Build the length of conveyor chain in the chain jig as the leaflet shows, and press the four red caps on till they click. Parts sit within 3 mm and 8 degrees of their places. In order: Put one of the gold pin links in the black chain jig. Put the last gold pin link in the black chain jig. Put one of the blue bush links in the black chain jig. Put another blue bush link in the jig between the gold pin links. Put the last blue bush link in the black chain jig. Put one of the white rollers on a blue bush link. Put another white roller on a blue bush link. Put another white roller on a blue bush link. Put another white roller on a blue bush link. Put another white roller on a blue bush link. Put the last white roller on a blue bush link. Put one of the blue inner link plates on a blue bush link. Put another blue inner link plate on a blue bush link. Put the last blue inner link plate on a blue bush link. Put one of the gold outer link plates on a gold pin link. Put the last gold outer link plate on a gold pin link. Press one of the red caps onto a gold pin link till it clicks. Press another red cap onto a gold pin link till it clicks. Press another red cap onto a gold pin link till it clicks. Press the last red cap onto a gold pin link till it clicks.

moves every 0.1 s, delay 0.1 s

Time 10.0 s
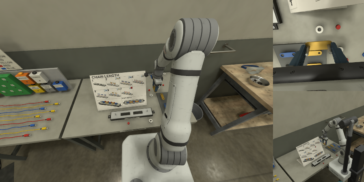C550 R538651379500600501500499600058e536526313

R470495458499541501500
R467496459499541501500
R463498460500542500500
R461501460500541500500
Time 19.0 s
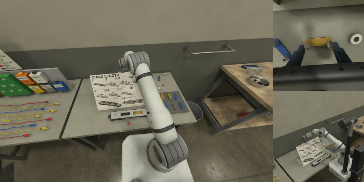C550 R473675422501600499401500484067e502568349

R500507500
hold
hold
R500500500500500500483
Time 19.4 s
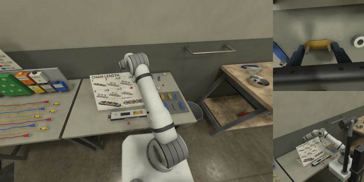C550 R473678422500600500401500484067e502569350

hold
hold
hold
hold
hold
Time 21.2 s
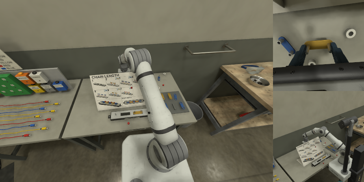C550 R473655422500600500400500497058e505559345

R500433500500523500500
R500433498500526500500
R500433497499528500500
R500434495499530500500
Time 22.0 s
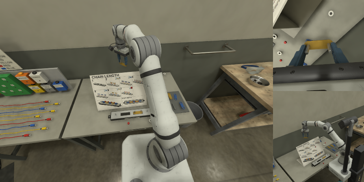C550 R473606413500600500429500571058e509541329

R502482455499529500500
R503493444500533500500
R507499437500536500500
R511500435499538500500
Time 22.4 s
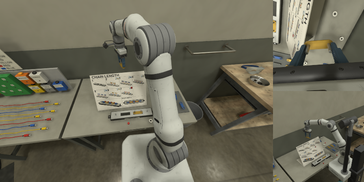C550 R475603390500600501469499595058e515528312

R511503435499539500500
R509506435499539500500
R506508434499538500500
R503510435499537500500
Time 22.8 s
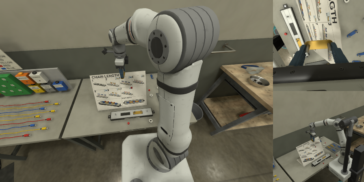C550 R479606364500600500523500597058e523519291

R501514441499534500500
R500519448499532500500
R500529457499530500500
R500540464500530500500
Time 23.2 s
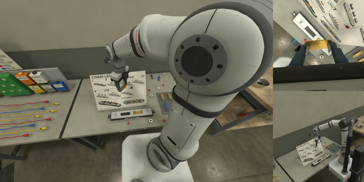C550 R479614345501600500559500581058e528516278

R499551472500530500500
R499559478500530501500
R500563486499529501500
R500565492499528500500
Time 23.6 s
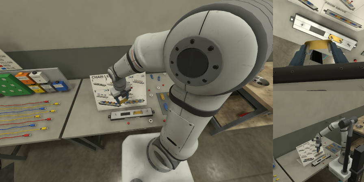C550 R479637335500600499587500549058e523517283

R500563497500525500500
R500560499501522500500
R500551500501517501500
R500541500500512501500
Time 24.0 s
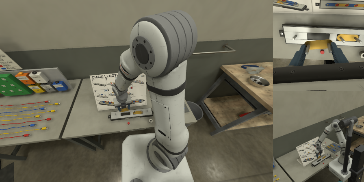C550 R479662334501600499598500519058e510524298

R500527500500507500500
R500516500500504500500
R500507500
hold
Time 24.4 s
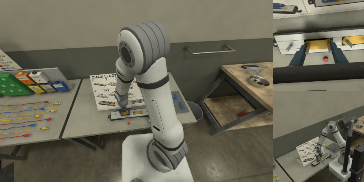C550 R479670335500600499599500512058e505528305

hold
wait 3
R501501499
R501502498
R501504499
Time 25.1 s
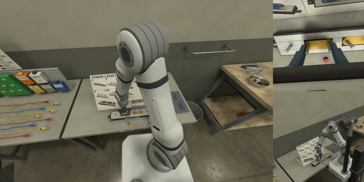C550 R479671334500600499599500512058e504528305

R500505500
R500506500
hold
hold
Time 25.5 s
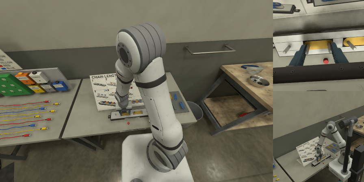C550 R479673334500600499599500512058e503529306

hold
R500500500500500500510
R500500500500500500509
hold
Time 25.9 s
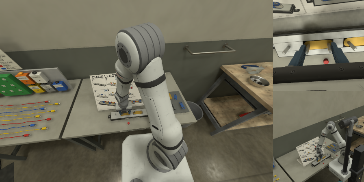C550 R479673334500600499599500512067e503529306

hold
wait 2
R500493500
R500483500
R500466500501502500500
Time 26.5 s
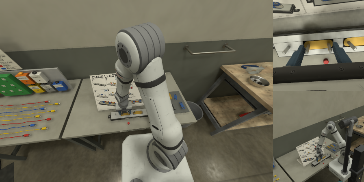C550 R479670334500600499599500512067e505527304

R501453501501504500513
R502442505500506500500
R504439511499508500500
R506440519500510500500
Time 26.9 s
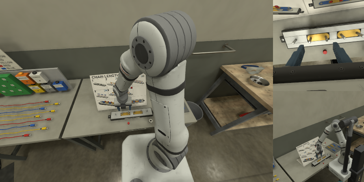C550 R480648336500600500600500505080e518519290

R508446525500511500500
R511454534500511499500
R513463542499512499500
R516470549500513499500
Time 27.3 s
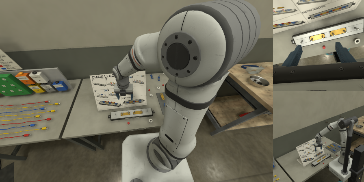C550 R484629349500600500599500489080e525517285

R517475552500514500500
R516477546500512500500
R513479536500511500500
R508479521501508499500
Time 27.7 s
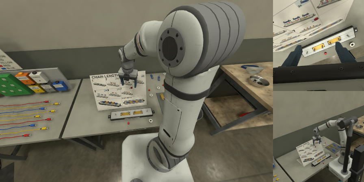C550 R490619367500600499596500472080e525519292

R505479510501507499500
R504480514500507500500
R505482527500509500500
R506484545500512500500
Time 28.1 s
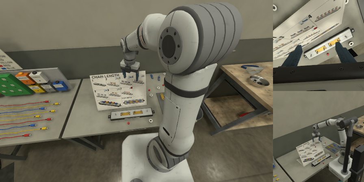C550 R492610375500600499592500461080e525520295

R507485556500515500500
R509486562500516500500
R509489563501516500500
R509495560501514500500
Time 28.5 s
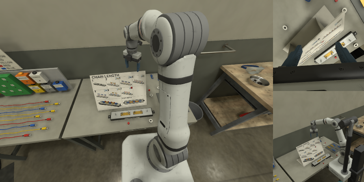C550 R495605396500600499583499445080e522527313

R508502555501513500500
R508513551501512500500
R506524547501512500500
R505537539500512500500
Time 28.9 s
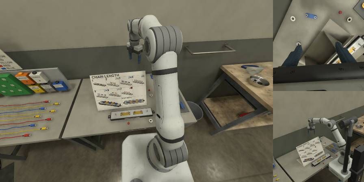C550 R498607418500600499572500430080e520540331

R504547530500511500500
R503556519501510500500
R502561511501510500500
R500564505501510500500
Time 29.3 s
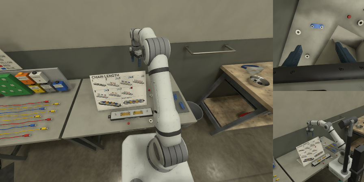C550 R500630430500600499558499419080e519550342

R500564502501508500500
R500562500501506500500
R500558499
R500550499500501500500
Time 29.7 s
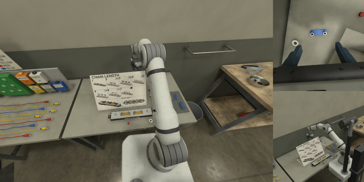C550 R500653430500600500551500414080e518559348

R500540499
R500526500
R500515500
R500507500
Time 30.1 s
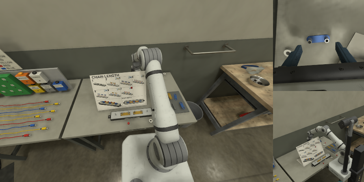C550 R500668430500600499551499414080e517564352

hold
hold
hold
hold
R500505500
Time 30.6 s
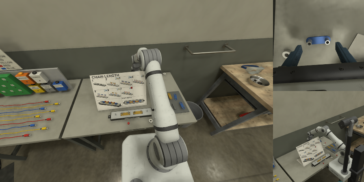C550 R500669430500600500551500414080e517564352

R499511499500500500492
R499519499
R500522500
R501519500
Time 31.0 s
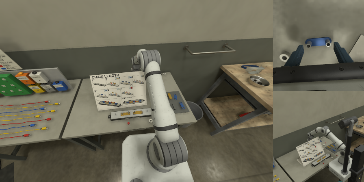C550 R499676430500600500551499414072e517568354

R500512500
hold
hold
hold
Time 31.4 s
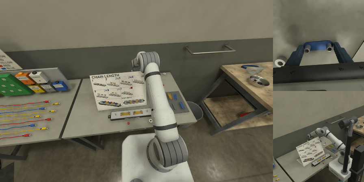C550 R499679430500600500551500414072e516569354

R501500500500500500482
hold
R500500500
hold
hold
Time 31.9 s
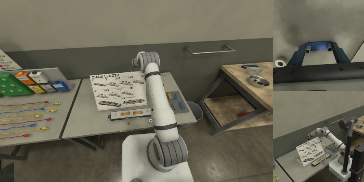C550 R499679430500600500551500414063e516570355

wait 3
R500491500
R500481500
R500463500
R500449499
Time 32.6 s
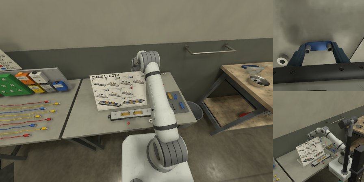C550 R499674430500600500551500414063e517566352

R500437500
R500433499
R501432500
R501432500
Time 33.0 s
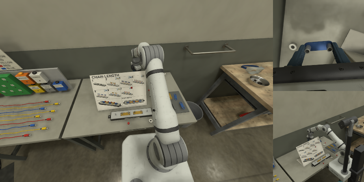C550 R499649430500600500551500414063e519555345

R500432499
R499432497
R498435493
R498440487
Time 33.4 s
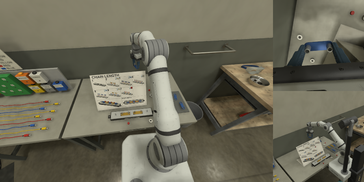C550 R499621429500600500551500414063e520547339

R497448479500497500500
R495457471500495500500
R493470462500493500500
R492483455500491500500
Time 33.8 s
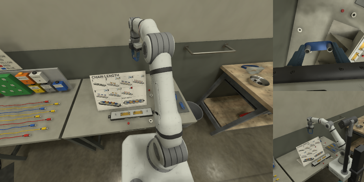C550 R498601420500600500555500416063e520537328

R491496448499488500500
R490506442499486500500
R487513439499484500500
R485516437500483500500
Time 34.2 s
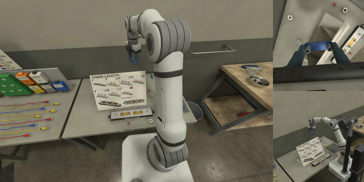C550 R494601398500600500569500427063e522525309

R482519438500482500500
R479522439499481500500
R475524442499480500500
R472526445499480500500
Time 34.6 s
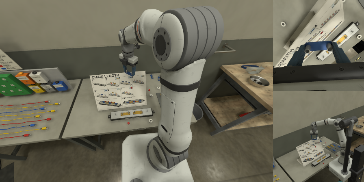C550 R485611370500600500587500451063e523519292

R470528447499480500500
R469531448499480500500
R470534449500480501500
R473536452500481501500
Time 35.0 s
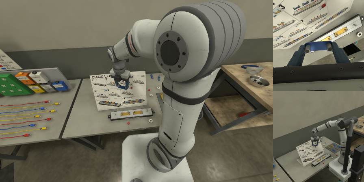C550 R473624348501600500597499477063e522518285

R480542459499483501500
R487548469499485500500
R493556480499486500500
R496558488500488501500
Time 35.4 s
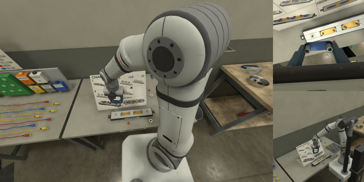C550 R467640335501600500600499497063e515520288

R498553494500490501500
R499542498500493500500
R499528499500496500500
R500517499500498500500
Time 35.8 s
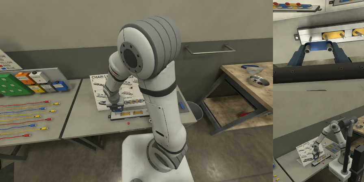C550 R467660333500600499599500510063e504525298

R500508500
hold
hold
hold
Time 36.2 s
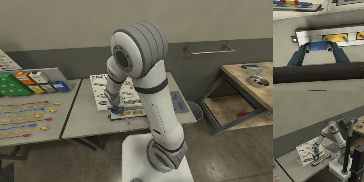C550 R467663333500600500599500511063e503526299

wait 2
R500501500
R501503500
R501505500
R500505500
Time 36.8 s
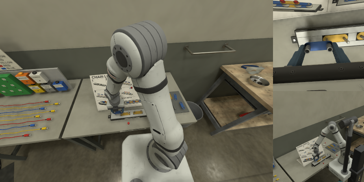C550 R467664333500600500599500511063e502527300

R500505500
R500506500
R500506500
R500506500
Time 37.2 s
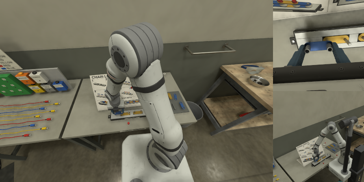C550 R467667333500600500599500511063e501528301

R500506500
R500506500
R500505500
R500505500
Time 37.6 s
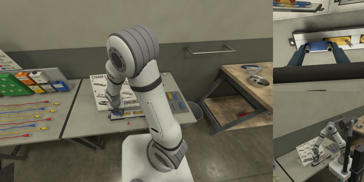C550 R467669333500600500599500511063e499529303

R500506500
R500506500
R500506500
R501505499
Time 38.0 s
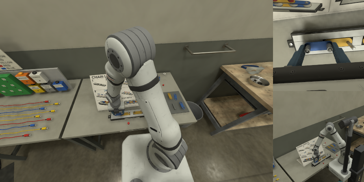C550 R467672333500600500599500511063e497531304

R501505499
hold
hold
hold
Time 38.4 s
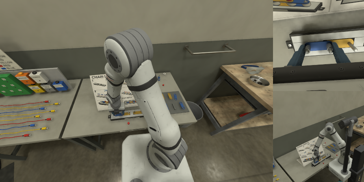C550 R467673333500600500599500511063e497531305

R500500500500500500510
R500500500500500500508
hold
hold
hold
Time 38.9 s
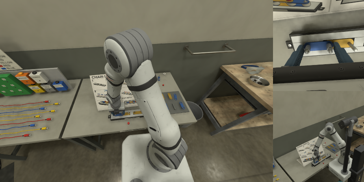C550 R467673333500600500599500511071e496531305

hold
R500492500
R500484500
R502475501
R506471503500500500509
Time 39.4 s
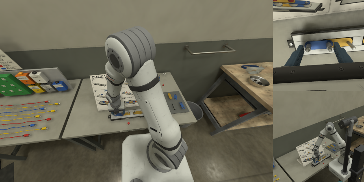C550 R467669333500600500599500511071e500528302

R518470510
R532474517
R545478524
R551480528
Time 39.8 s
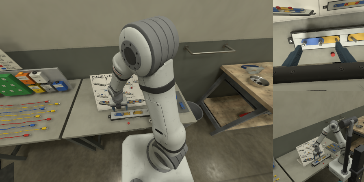C550 R478657339500600499599500511080e512523297

R555482529
R556484530
R556485530
R556486531
